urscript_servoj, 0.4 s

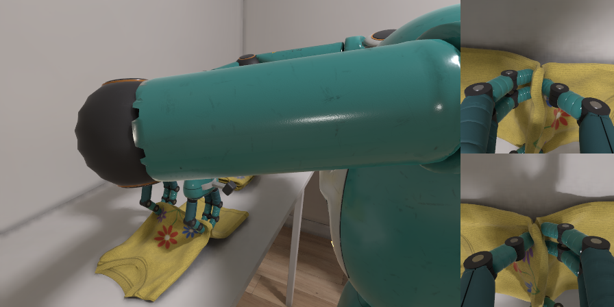R joints 88 27 -85 67 -91 76 -14, 523 -42 845, 0 -1 -100, -31 -95 1, 5, tips 0 -11 143, 12 11 145, -12 12 145. L joints 87 31 -86 98 -98 75 157, 394 2 844, -1 -1 -100, 31 95 -1, 4, tips 0 10 143, 12 -11 145, -12 -10 145. Torso joints 486. Base. Camera 202 494 1229, 23 -90 -37, -97 -25 -1
servoj([1.5310, 0.4774, -1.4825, 1.1753, -1.5826, 1.3220, -0.2459]) # right
rq_move(244) # right
set_thumb([0.000, -0.011, 0.143]) # right
set_index([0.012, 0.011, 0.145]) # right
set_middle([-0.012, 0.012, 0.145]) # right
servoj([1.5135, 0.5402, -1.5018, 1.7019, -1.7025, 1.3128, 2.7392]) # left
rq_move(248) # left
set_thumb([0.000, 0.010, 0.143]) # left
set_index([0.012, -0.011, 0.145]) # left
set_middle([-0.012, -0.010, 0.145]) # left
set_torso([0.486])
set_base([0.000, 0.000, 0.0000])

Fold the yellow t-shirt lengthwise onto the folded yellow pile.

servoj([1.5689, 0.5030, -1.4630, 1.2069, -1.5570, 1.3626, -0.2369]) # right
rq_move(255) # right
set_thumb([0.000, 0.007, 0.134]) # right
set_index([0.012, -0.003, 0.139]) # right
set_middle([-0.012, -0.003, 0.139]) # right
servoj([1.5517, 0.5610, -1.4682, 1.7237, -1.6566, 1.3512, 2.7386]) # left
rq_move(255) # left
set_thumb([0.000, -0.007, 0.135]) # left
set_index([0.012, 0.003, 0.139]) # left
set_middle([-0.012, 0.004, 0.139]) # left
set_base([0.000, 0.000, 0.0004])
